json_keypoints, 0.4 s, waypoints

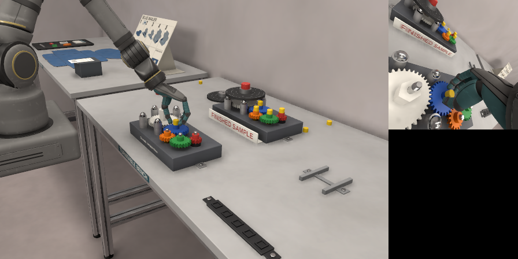R 450 -87 83, -3 -5 -100, 78 -62 1, 17, tips 14 24 104, 21 54 105, 3 54 105. Base. Camera 15 -911 457, 47 79 -40, 86 -52 0
{"arm": {"points": [454.2, -80.4, 202.9, 435.6, -75.2, 83.0, 464.9, -98.3, 83.3], "thumb": [13.7, 23.8, 104.0], "index": [20.8, 54.1, 105.2], "middle": [2.8, 53.5, 105.0]}, "base": [0.0, 0.0, 0.000]}

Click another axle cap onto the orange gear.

{"arm": {"points": [453.5, -80.7, 202.7, 427.9, -69.9, 82.7, 471.2, -104.1, 83.1], "thumb": [12.7, 14.9, 104.1], "index": [18.4, 63.5, 105.2], "middle": [3.4, 63.7, 105.1]}, "base": [-0.1, -0.1, 0.000]}
